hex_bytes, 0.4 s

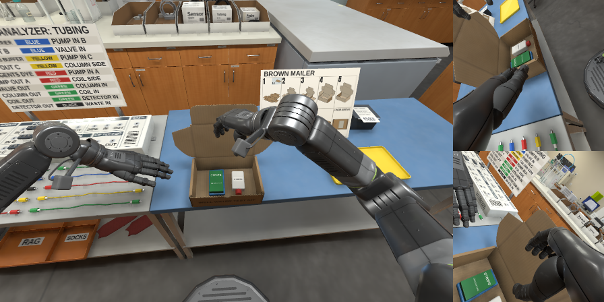R 5 364 364, -18 96 20, -64 -27 72, 60, tips 15 9 124, 21 84 125, 4 84 125, -13 85 122, -27 87 109. L -271 474 292, -9 100 -3, -94 -9 -32, 30, tips 55 -104 74, 26 -144 97, 4 -153 102, -18 -145 97, -39 -121 88. Base. Head -3 46. Camera 1397, 0 74 67, 100 0 0

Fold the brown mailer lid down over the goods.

7378E165C72B70BAD964C8008008008008008008008008008008008008007F3800800800800800800800B24800800800800800800800800800800800800800800800800800800800800
